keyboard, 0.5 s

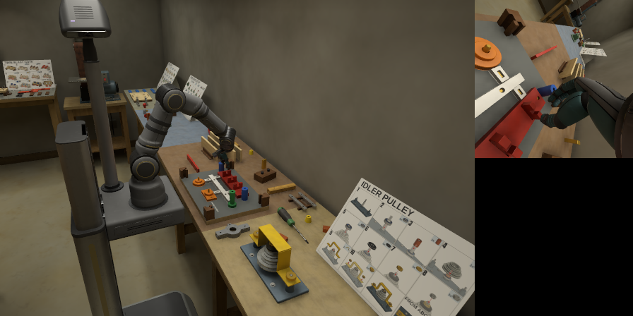R -41 663 1361, 25 96 10, -43 1 90, 27, tips 12 19 104, 18 59 105, 4 59 105. Base. Camera 765, 1 42 91, 100 -2 0

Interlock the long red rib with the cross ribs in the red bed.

> a19 r15 w20 i1 e16 j3
